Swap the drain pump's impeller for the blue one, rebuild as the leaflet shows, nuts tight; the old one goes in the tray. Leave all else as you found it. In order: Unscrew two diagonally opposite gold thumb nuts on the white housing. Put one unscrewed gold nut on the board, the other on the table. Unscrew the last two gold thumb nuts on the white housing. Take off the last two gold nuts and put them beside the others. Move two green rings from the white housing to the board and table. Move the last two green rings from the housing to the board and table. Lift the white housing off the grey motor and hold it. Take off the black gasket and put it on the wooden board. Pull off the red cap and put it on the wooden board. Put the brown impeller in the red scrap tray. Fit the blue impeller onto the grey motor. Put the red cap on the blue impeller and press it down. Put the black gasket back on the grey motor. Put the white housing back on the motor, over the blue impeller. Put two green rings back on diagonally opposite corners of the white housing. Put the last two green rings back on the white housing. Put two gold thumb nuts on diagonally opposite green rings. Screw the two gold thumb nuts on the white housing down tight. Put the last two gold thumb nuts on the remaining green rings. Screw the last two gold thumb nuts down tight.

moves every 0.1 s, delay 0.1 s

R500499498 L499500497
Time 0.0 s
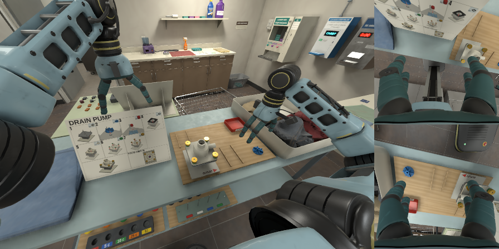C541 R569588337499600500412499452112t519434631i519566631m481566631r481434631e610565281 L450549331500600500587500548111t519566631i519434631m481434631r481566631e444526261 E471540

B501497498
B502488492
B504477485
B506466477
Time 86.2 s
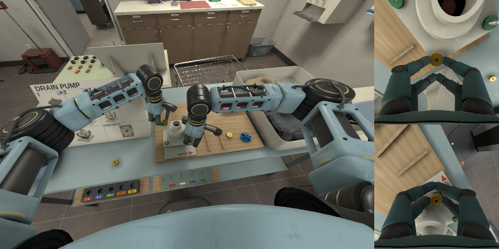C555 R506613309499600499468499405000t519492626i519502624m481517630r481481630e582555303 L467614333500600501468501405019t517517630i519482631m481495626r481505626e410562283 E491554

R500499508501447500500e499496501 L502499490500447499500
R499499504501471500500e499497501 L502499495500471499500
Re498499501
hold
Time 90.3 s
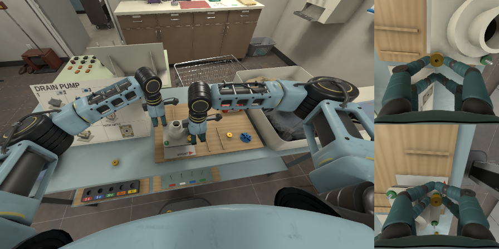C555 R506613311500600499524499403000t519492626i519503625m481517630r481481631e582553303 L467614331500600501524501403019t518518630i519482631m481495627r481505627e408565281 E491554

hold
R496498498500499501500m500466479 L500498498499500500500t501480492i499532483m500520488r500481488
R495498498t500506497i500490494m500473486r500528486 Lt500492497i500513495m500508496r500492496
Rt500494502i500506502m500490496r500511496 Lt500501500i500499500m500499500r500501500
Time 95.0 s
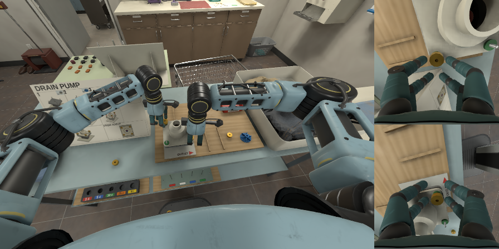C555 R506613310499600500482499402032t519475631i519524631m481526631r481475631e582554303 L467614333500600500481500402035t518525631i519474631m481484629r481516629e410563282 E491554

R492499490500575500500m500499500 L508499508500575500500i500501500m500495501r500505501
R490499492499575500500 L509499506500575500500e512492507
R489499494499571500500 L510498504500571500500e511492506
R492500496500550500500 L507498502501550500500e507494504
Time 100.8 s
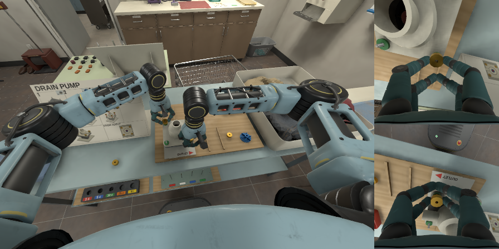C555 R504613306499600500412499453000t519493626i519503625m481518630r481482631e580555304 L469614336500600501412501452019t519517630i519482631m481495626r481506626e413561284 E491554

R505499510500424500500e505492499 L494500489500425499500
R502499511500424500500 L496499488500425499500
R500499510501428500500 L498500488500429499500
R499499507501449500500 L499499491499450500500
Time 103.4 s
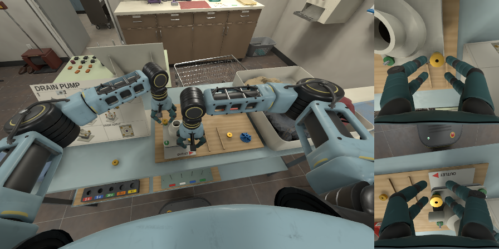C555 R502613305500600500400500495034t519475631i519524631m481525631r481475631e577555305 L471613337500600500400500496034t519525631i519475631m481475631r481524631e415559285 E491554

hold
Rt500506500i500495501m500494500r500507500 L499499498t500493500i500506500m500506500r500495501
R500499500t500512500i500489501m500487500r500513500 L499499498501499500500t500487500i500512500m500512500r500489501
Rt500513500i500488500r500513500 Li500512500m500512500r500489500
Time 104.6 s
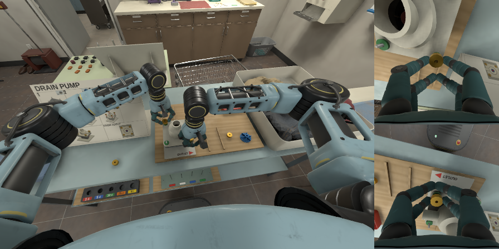C555 R504613306499600500412499453000t519491627i519504625m481518631r481482631e580555304 L469613336500600501412500452020t519517631i519481631m481494626r481506626e413561284 E491554

R505498510501424500500 L494498488500425499500
R503498511501425500500e501493500 L496499487500425499500
R500498511501429500500e499494501 L498499488500429499500
R499497507501449500500e498494501 L499498491499450500500
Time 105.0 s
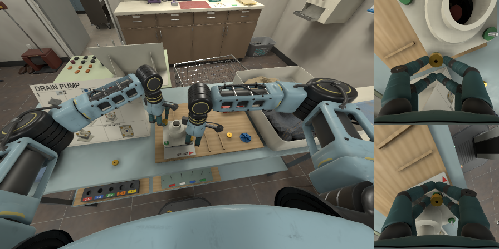C555 R506613310499600499481499402000t519491627i519505626m481518631r481482631e582554303 L467613332500600501482501402020t519517631i519480631m481494627r481506627e409563282 E491554

R498496503501473500500 L500498495499473500500
R499496500 L500497497
R499495499 L500496498500498500500
R499493499 L499493499
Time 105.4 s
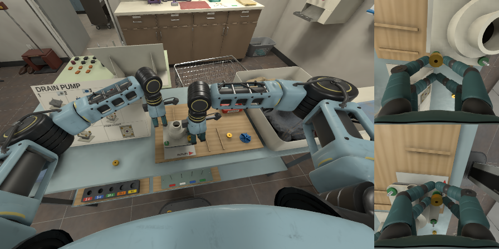C555 R506613312500600499526499403000t519491627i519505626m481519631r481482631e582553303 L467614330500600500527500404020t519517631i519480631m481494627r481506627e409565281 E491554

R499492498 L499491499
R500490498 L499489499
R501490498 L500489498
R501492499 L500491498
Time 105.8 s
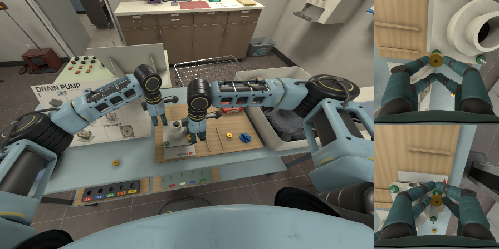C555 R506611312499600499526500403000t519491627i519505626m481519631r481482631e582552303 L467611330500600500526500404020t519517631i519480631m481494627r481506627e409564281 E491554

hold
L500498499
hold
hold
hold
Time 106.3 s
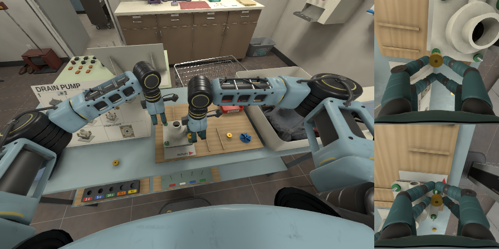C555 R506609312499600499526500403000t519491627i519505626m481519631r481482631e582551303 L467609330500600500526500404020t519517631i519480631m481494627r481506627e409563282 E491554

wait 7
R500495499500502500500 L499495499500502500500
R502491499500504500500 L498492498500505500500
R505490499500509500500 L494490496500509500500
R509491499500513500500 L490492494500514500500
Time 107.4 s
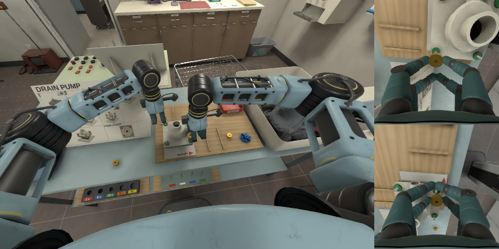C555 R506607312499600499523499403000t519491627i519505626m481519631r481482631e582551303 L467608330500600500523500403020t519517631i519480631m481494627r481506627e408562282 E491554

R514494500500518500500 L484494491500518500500
R519496500500521500500 L479497489500521500500
R522499500500522499500 L476500488500522500500
R524501499500523499500 L474502487500523500500i500521491
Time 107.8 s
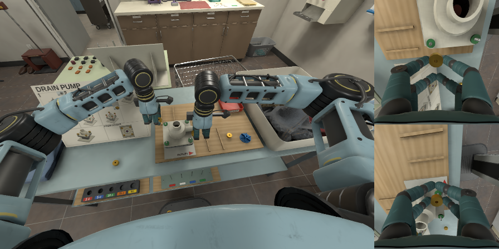C555 R511605312499600500501500400000t519491627i519505626m481519631r481482631e586550301 L461606327500600501502501400020t519517631i519480631m481494627r481506627e404562279 E491554

R526502499500523499500 L473503486500523500500
R526503498500523500500 L472504486500523500500
R527504498500523500500 L471505486499523500500
R527506498500523500500 L471506486499523500500
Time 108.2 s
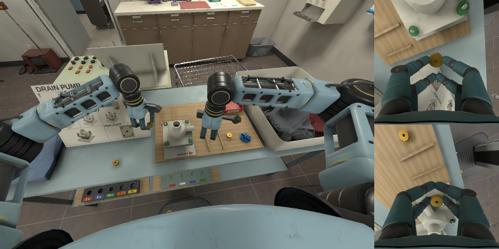C555 R520606312499600500474500403000t519491627i519505626m481519631r481482631e594551297 L452608323500600501474501403020t519517631i519480631m481494627r481506627e395562273 E491554

R527507499500523500500 L470508486499523500500
R526508500499523499500 L470509486500523501500
R527509501499523499500 L469510486500522501500
R527510501500523499500 L470511486500522501500
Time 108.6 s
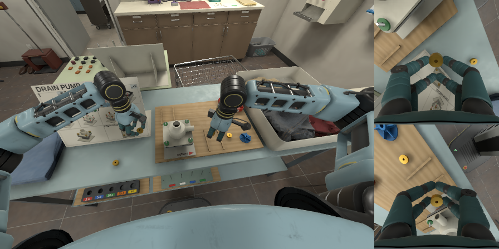C555 R529609312499600500448499414000t519491627i519505626m481518631r481482631e602552290 L441611319500600501448501414020t519517631i519480631m481494627r481506627e388562266 E491554

R527512500500523500500 L470513486499523500500
R527512499500523500500 L471514485499523500500
R526514499500523500500 L472515485500523500500
R525515500500523500500 L472517485500523500500
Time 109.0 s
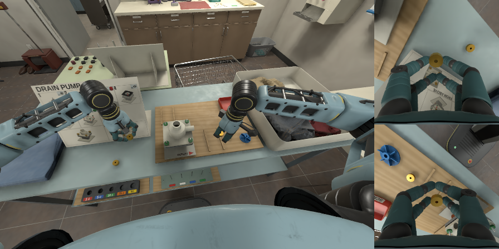C555 R539613312499600499427499432000t519491627i519505626m481518631r481482631e608553284 L431615314500600500427500431020t519517631i519480631m481494627r481506627e381562257 E491554

R525517500500522499500 L472519486500523500500
R526519500500522499500 L473521486499523501500
R526522500500523499500 L474524486500523501500
R525525500501523500500 L476527487500523500500
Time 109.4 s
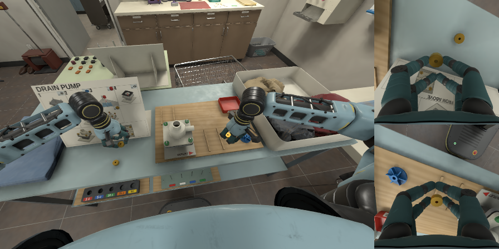C555 R548620313499600499411499454000t519491627i519505626m481518631r481482631e613554277 L421622309500600500411500454020t519517631i519480631m481494627r481506627e377562249 E491554

R521528499501521500500 L479530489500521500500
R517530498501519500500 L483533491500519500500
R510529498500515500500 L488531494500515500500
R506527499500511500500 L493527496500511500500
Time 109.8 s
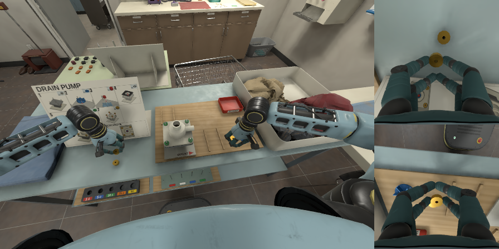C555 R554630313499600500403499477000t519491627i519505626m481518631r481482631e616555272 L414633306500600500403500478020t519517631i519480631m481494627r481506627e375563243 E491554

R502521499 L497521498
R501515499 L498515499
hold
hold
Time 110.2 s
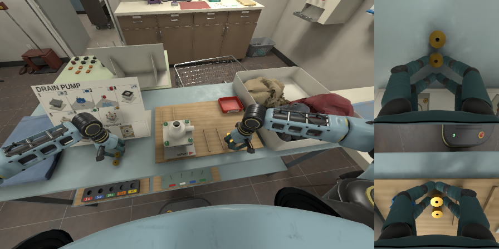C555 R555637313499600500401499484000t519491627i519505626m481518631r481482631e615557272 L413640306501600499401501485020t519517631i519480631m481494627r481506627e375565242 E491554

L500500499
R500500499
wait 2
R500500499500501500500
L500500499t500488496i499520492r500495497
Rt500499500i500501500m500485494r500515494 Lt500495499i500509497m500503499r500498499
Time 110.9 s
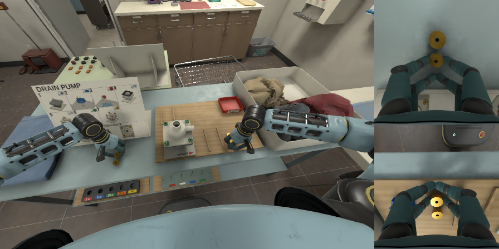C555 R555637313499600500401499485000t519491627i519505626m481518631r481482631e615557272 L413641306501600500401500485020t519517631i519481631m481494627r481506627e375565243 E491554

Rt500491502i500510503m500496498r500504498 Lt500501500i500499500m500499500r500501500
Rt500485503i500519505m500505500r500495500 Lt500502500i500497500m500497500r500502500
Rt500485503i500520504m500507500r500492500 Lt500504500i500496500m500495500r500504500
Ri500514503m500508501r500492501 Lt500508500i500492500m500488502r500513502
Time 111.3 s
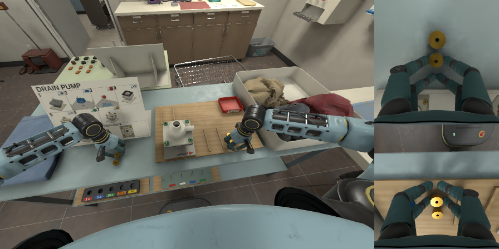C555 R555637313499600500401499485013t519483629i519512628m481520630r481480631e615557272 L413641306501600500401500485024t519519631i519479631m481492627r481507627e375565243 E491554

Rm500505501r500495501 Li500494500m500486503r500515503
Rm500502500r500498500 Li500498500m500488503r500513503
Lm500492502r500509502
Lt499500500m500495501
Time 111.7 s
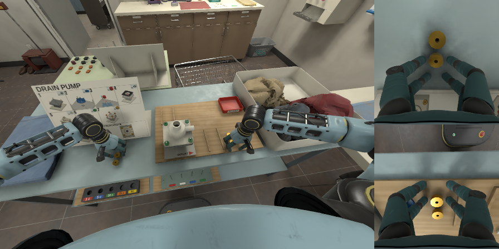C555 R555637313499600500401499485035t519474631i519526631m481527631r481474631e615557272 L413641306501600500401500484037t519526631i519472631m481480630r481520630e375565243 E491554

Lt500499500
hold
hold
R500495499 L500494499m500499501
R500489499 L500487499
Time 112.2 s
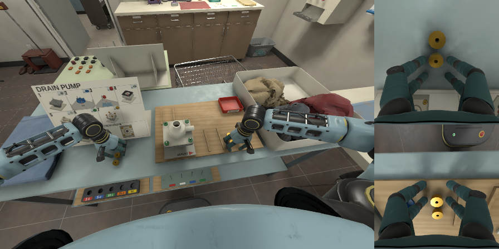C555 R555637313499600500401499485036t519474631i519526631m481526631r481474631e615557272 L413641306501600500401500484036t519526631i519473631m481475631r481525631e375565243 E491554

R500484499 L500486499r500501500
R500482499 L500491499
R500486499
hold
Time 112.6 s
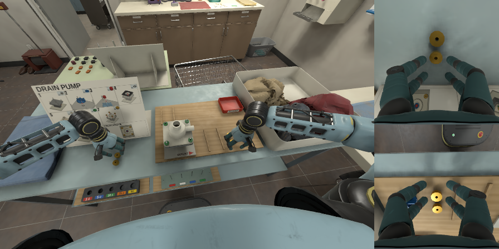C555 R555632313499600500401499485036t519474631i519526631m481526631r481473631e616556272 L412637306501600500401500484036t519526631i519473631m481474631r481526631e375564242 E491554

hold
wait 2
R500499499t500497501i500504501m500503501r500497501
Rt500486503i500515503m500514503r500486503
Rt500473503i500528503m500528503r500472503
